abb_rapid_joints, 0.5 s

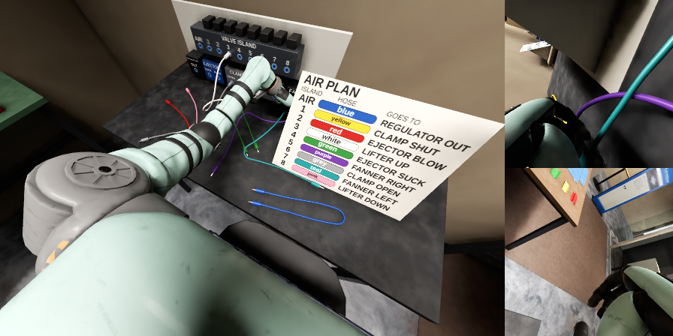R joints 135 74 -134 107 -109 137 -82, 356 -351 264, -30 17 -94, -50 -87 0, 12, tips 15 22 90, 14 57 92, 5 37 62. L joints 50 24 -4 60 88 -93 -65, 634 202 46, 42 0 -91, 1 100 1, 11, tips 14 -23 91, 14 -56 92, 6 -36 62. Torso joints 275. Base. Head 30 56. Camera 102 35 535, 40 28 -87, 50 -87 -5
T_ROB_R: MoveAbsJ [135.2,74.4,-133.9,106.6,-109.5,136.6,-82.2], vmax, fine, tool0;
T_ROB_R: g_MoveTo 12.2;
T_ROB_R: Set_thumb [14.7,22.2,90.1];
T_ROB_R: Set_index [14.2,57.3,91.7];
T_ROB_R: Set_middle [5.3,36.6,62.1];
T_ROB_L: MoveAbsJ [50.0,23.6,-4.3,60.4,88.3,-93.0,-64.6], vmax, fine, tool0;
T_ROB_L: g_MoveTo 10.8;
T_ROB_L: Set_thumb [14.1,-22.6,90.6];
T_ROB_L: Set_index [14.3,-55.7,91.8];
T_ROB_L: Set_middle [5.6,-36.2,61.8];
Set_torso [274.9];
Set_base [0.0,0.0,0.0];
Set_head [29.9,56.0];

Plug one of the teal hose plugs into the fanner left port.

T_ROB_R: g_MoveTo 12.3;
T_ROB_R: Set_thumb [14.4,21.8,90.7];
T_ROB_R: Set_index [14.3,57.7,91.0];
T_ROB_R: Set_middle [5.3,36.7,62.0];
T_ROB_L: g_MoveTo 1.5;
T_ROB_L: Set_thumb [15.1,-27.6,90.6];
T_ROB_L: Set_index [15.2,-47.2,91.8];
T_ROB_L: Set_middle [5.7,-36.4,61.3];
